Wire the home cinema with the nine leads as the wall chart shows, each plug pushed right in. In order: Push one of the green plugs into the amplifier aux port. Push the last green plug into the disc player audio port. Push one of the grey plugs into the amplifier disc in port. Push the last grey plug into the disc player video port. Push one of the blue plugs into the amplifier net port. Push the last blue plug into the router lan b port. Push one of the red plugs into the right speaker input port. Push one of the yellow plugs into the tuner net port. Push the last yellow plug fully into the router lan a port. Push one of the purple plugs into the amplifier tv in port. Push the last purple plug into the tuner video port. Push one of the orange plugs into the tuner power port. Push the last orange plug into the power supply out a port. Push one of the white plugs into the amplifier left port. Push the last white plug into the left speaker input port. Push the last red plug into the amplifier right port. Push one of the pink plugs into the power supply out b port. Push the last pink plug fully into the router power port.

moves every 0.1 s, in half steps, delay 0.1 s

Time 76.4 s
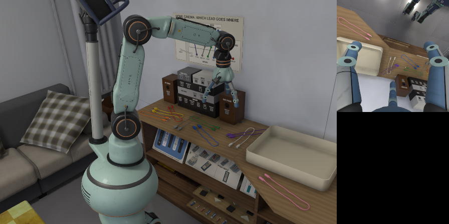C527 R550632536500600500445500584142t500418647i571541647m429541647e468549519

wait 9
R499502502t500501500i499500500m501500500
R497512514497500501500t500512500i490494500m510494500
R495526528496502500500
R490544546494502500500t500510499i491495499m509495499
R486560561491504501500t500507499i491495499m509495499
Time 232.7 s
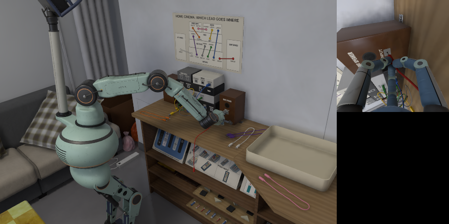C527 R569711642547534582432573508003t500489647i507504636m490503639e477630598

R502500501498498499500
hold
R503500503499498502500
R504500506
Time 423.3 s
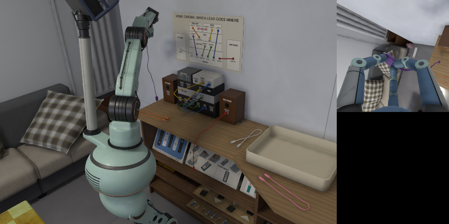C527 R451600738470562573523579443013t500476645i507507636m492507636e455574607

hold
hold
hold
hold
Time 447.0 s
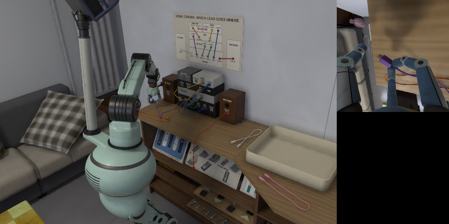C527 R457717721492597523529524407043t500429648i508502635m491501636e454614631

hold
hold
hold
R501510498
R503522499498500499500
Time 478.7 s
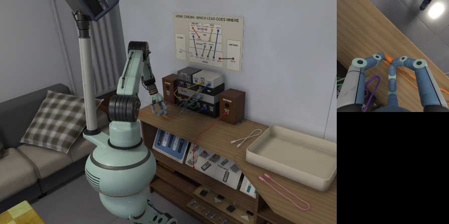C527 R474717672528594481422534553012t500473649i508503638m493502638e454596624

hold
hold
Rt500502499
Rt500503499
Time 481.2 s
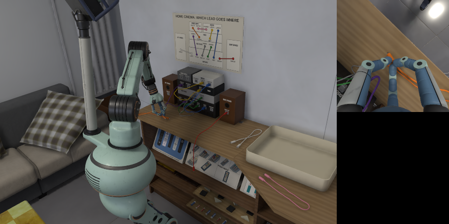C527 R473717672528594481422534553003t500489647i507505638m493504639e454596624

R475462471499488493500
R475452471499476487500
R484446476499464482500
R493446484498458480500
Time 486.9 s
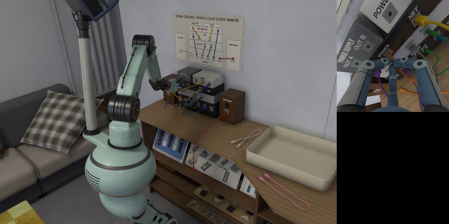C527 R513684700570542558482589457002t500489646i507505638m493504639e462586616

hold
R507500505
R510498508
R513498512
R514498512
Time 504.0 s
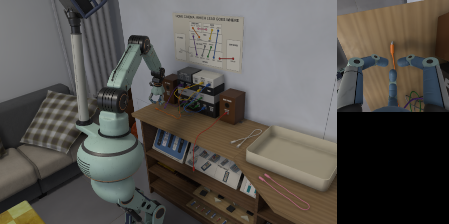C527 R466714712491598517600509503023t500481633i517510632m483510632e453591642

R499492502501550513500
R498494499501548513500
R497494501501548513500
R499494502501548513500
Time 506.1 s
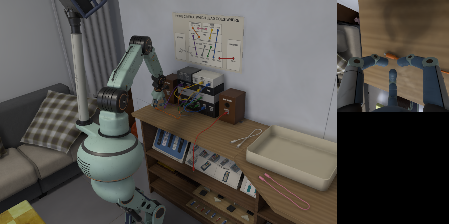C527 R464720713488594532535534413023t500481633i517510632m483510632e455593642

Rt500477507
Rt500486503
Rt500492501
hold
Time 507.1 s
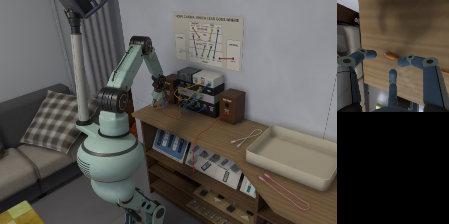C527 R464720713488594532535534413041t500452641i517510632m483510632e455593642

R500510504499476502500
R500514504499472502500
R498516506502472501500
R498520506502474501500
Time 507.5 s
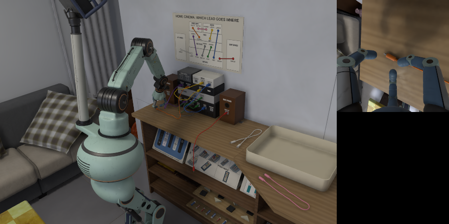C527 R464722714482594529549534420041t500453640i517510632m483510632e457597644

R498522504500482500500
R499524502500492500500
R500520500
R500516500
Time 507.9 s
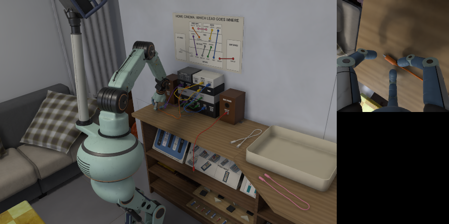C527 R464727715478594527559534427041t500453640i517510632m483510632e458602646

hold
hold
hold
hold
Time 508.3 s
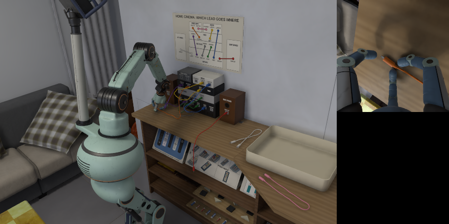C527 R464729715478594527559535427041t500453640i517510632m483510632e458603646

Ri493496502m507496502
hold
Ri493496502m507496502
Ri493496501m508495499
Ri491495498m509495497
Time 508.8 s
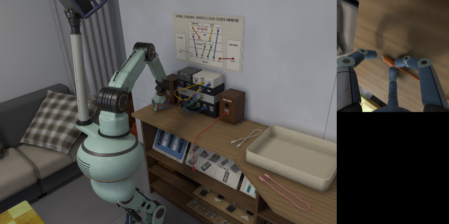C527 R464729715478594527559535427031t500453640i510506635m490506635e458603646

Ri491495497m510494496
Ri489496495m511495494
Rt500499501m511497494
Ri490499495
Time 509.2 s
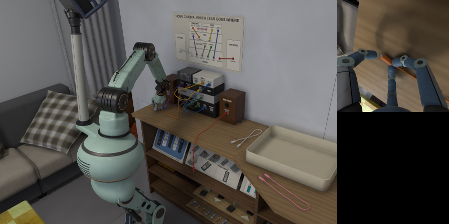C527 R464729715478594527559535427026t500453640i508501636m492501635e458603646

Rt500499501m510499495
Rt500499501
hold
R500498500
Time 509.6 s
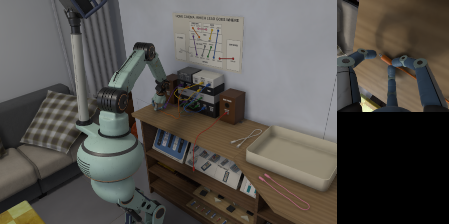C527 R464729715478594527559535427027t500452642i508501636m492501636e458603646

R500488500
R500474500
R500460500
R500456500
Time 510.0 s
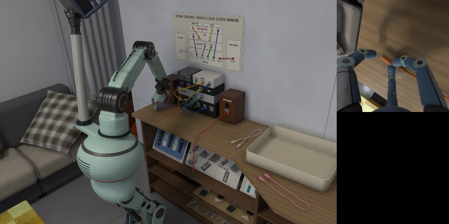C527 R464724715478594527559535427027t500451642i508501636m492501636e458599645

R500460500
R500470500
R500484500
hold
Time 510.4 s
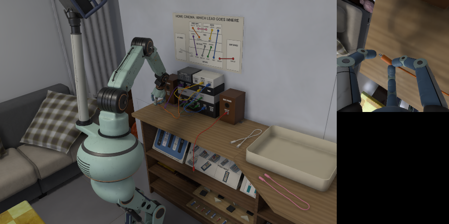C527 R464717715478594527559535427027t500451642i508501636m492501636e457595643

hold
hold
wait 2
Rt500519498
Rt500520500
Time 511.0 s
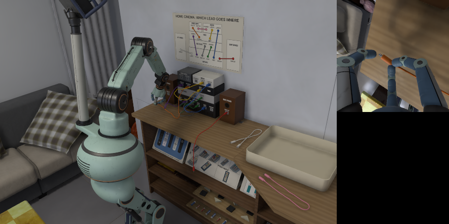C527 R464717715478594527559535427027t500451642i508501636m492501636e457595643

Rt500518501
Rt500518498
Rt500521495
Rt500523492i490497493
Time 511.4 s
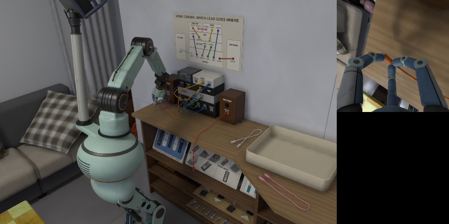C527 R464717715478594527559535427014t500472643i509504638m492503637e457595643

Rt500523491i489494492m510495493
Rt500523491i489492492m509493493
hold
hold
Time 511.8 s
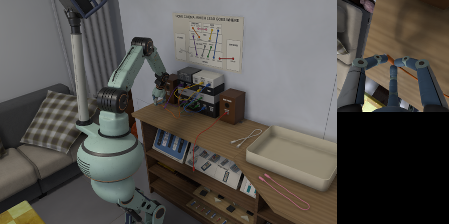C527 R464717715478594527559535427012t500479645i510507638m492506637e457595643

hold
hold
hold
hold
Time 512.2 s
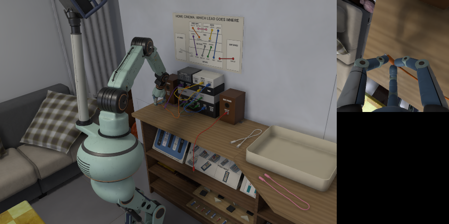C527 R464717715478594527559535427011t500481645i510507639m492506637e457595643

hold
Rt500506503
Rt500510502
Rt500510501
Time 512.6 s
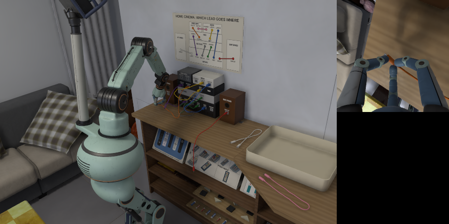C527 R464717715478594527559535427011t500481646i510507639m492505637e457595643

Rt500511499i490497494m510497494
Rt500509496i490498494
Rt500507493m511497493
hold
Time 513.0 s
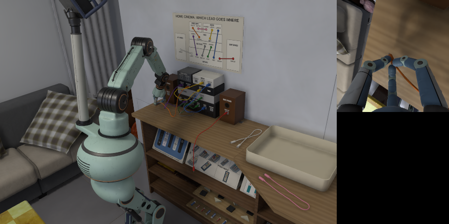C527 R464717715478594527559535427005t500487650i509503638m492503637e457595643

hold
hold
hold
hold
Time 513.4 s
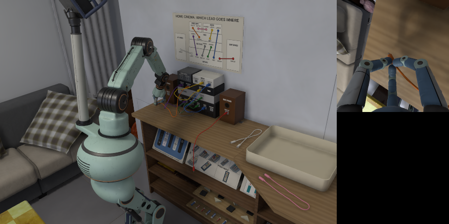C527 R464717715478594527559535427003t500489645i509503638m492503637e457595643

hold
hold
hold
hold
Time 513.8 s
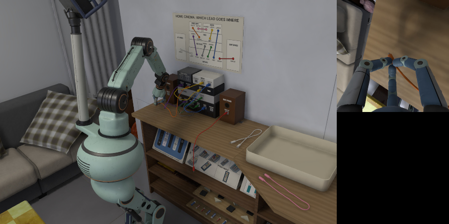C527 R464717715478594527559535427003t500489644i508503637m492503637e457595643

hold
Rt500494503
Rt500492503
R497496497500502500500t500492503
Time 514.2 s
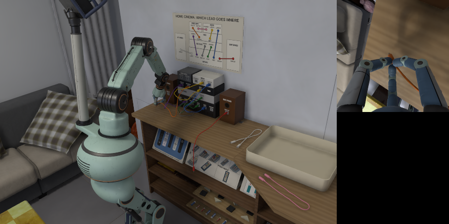C527 R464717715478594527559535427004t500487646i509503637m492502637e457595643

R491488485498510499500t500496500
R482478471499518497500t500501500
R472468456502528496500m510499494
R466456445502536494500
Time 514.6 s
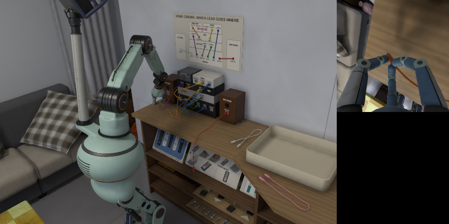C527 R462715712481594528554534423007t500481647i508502637m492501636e455590640

R466440434506542491500
R472426426512540486500
R482418422521526474500
R496414425526518467500
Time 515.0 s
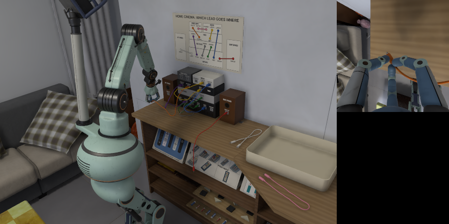C527 R455702699497593537532536412006t500483647i509502637m492502636e446572628

R512422440529522471500
R526432459530530480500
R535442478531536489500
R541450491533542494500
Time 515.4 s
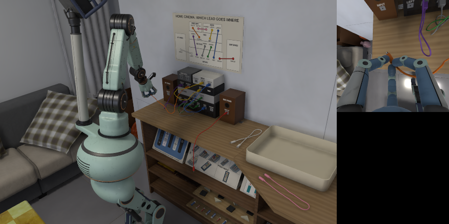C527 R459682686525579555522551417006t500483647i509502637m492502636e438556608

R546456499532542496500
R553456508533540498500
R559460520534540496500
R569470532534538496500
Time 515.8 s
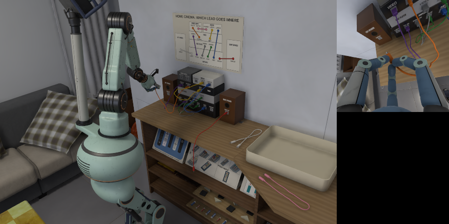C527 R468673686543566562502568427007t500482647i509502637m492502636e437555606

R579484549530534495500
R582496559524528495500
R575504561517520496500
R564506556512514496500
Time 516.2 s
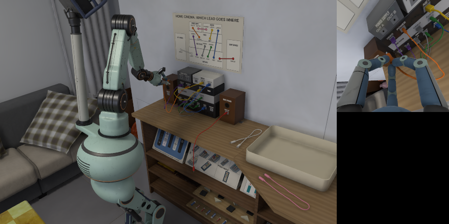C527 R485668695560551562488582444007t500482647i509502637m492502636e441561615

R552506547510508496500
R540506540508506497500
R530504532505504498500
R520502521503502497500
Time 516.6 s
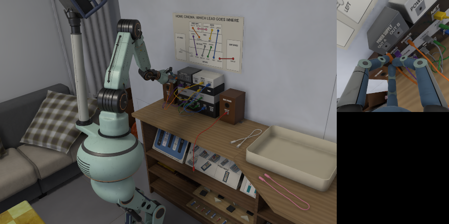C527 R498670706566544560485587453007t500482647i509502637m492502637e446568624

R509502510
hold
R499500502502500501500
hold
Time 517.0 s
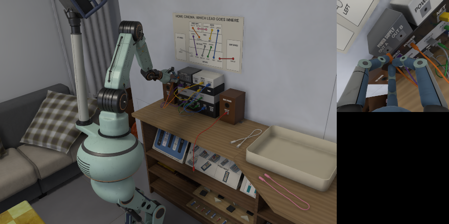C527 R500670708567543560486587454007t500482647i509502637m492502637e446569625

hold
hold
hold
R504500502494500504500
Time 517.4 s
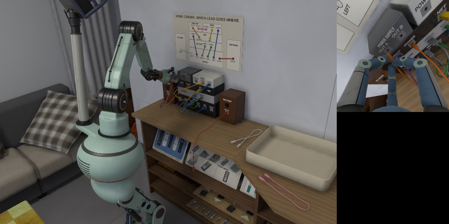C527 R500670708567543561485588454007t500482647i509502637m492502637e446570625

R506500502490502509500
R506500502489502511500
R505500504489502511500
R505500504490500509500
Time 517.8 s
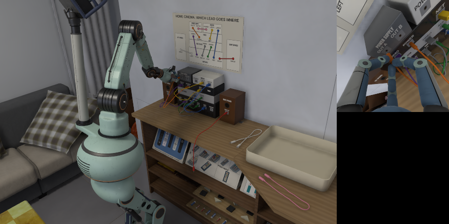C527 R501670709564552556479583448007t500482647i509502637m492502637e446568623

R503500503493500506500
R502500501
R500500500499500502500
hold
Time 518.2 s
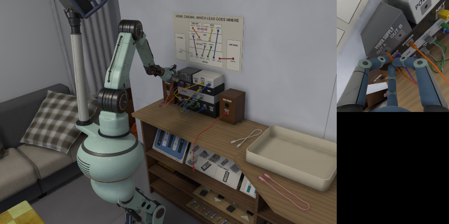C527 R501670709563555555477580445007t500482647i509502637m492502636e447568623

hold
R504500502497500501500
R505500504496498505500
R505500504496498505500
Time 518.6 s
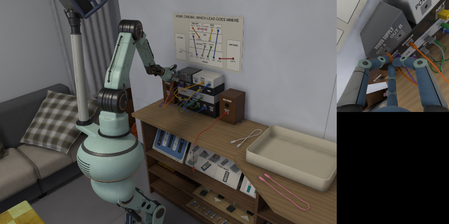C527 R502670710562557554476579444007t500482647i509502637m492502636e447568623

R503500503496498505500
R503500503
R505500504
R506500507
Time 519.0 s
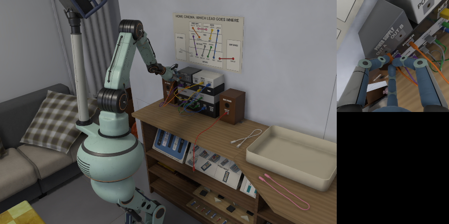C527 R502671710560560554474578442007t500482647i509502637m492502636e447568622

R506500507
R506500507t500504499
Rt500506498
R505500504t500507497
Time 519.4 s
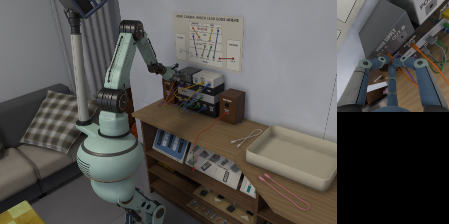C527 R503670711560560554474578442006t500484647i509503637m492503637e448568623

Rt500507496i490497494
Rt500507496m510497493
hold
hold
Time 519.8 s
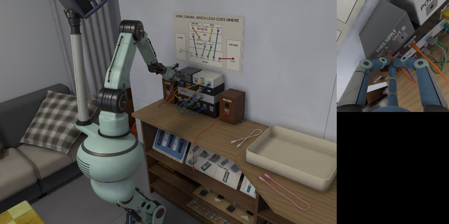C527 R503670712560560554474578442005t500487645i509504637m492504637e448568623

hold
R504502506
R508500507
R511500511
R510500513
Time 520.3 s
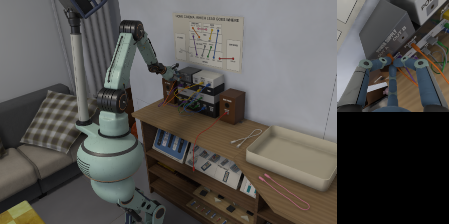C527 R504670712560560554474577442005t500488645i508505637m492504637e448569623

R512500513
R511500511
Rt500495503
Rt500494503
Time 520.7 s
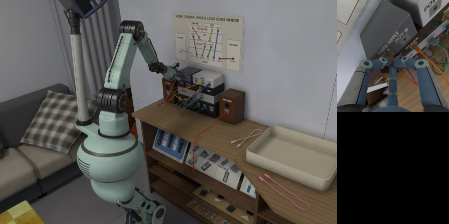C527 R505670713560560553474577442004t500489644i508506637m492505637e448569623

Rt500493503
Rt500497501
Rt500501500
hold
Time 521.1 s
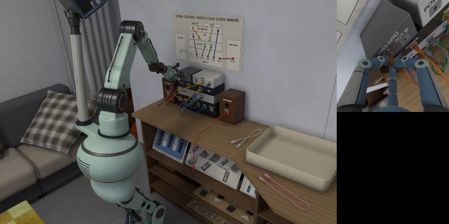C527 R505670713560560553474577442009t500482647i508505637m491505637e448569624

hold
hold
hold
hold
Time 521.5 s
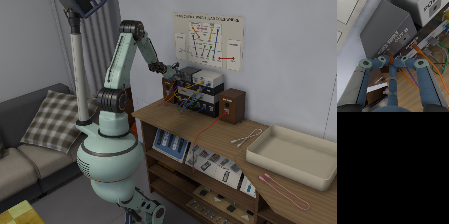C527 R505670713560560553474577442008t500484647i508505637m491505637e448569624

hold
hold
hold
hold
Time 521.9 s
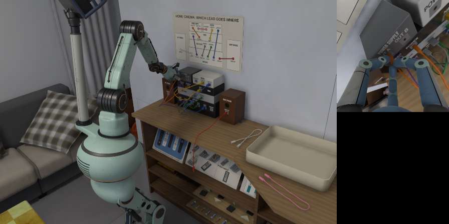C527 R505670713560560553474577442007t500484647i508505637m491505637e448569624

Rt500487496i495496496m505497496
Rt500486490
Rt500486486
R507498505t500494489i496497496
